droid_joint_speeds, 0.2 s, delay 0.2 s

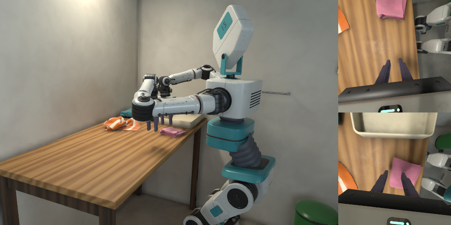R joints 107 12 -110 79 -64 81 147, 472 -33 862, -10 1 -99, -99 -7 10, 48. L joints 83 60 -69 121 -83 97 -17, 385 223 899, 3 -14 -99, -98 -21 0, 30. Torso joints 264. Base. Camera -400 1242 1290, 54 -81 -23, -82 -56 4

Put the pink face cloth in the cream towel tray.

[-0.07, -0.03, -0.08, 0.05, -0.04, -0.15, 0.12, 0.62, 0.00, 0.00, 0.00, 0.00, 0.00, 0.00, 0.00, 0.77, 0.000, 0.000, 0.000, 0.00]
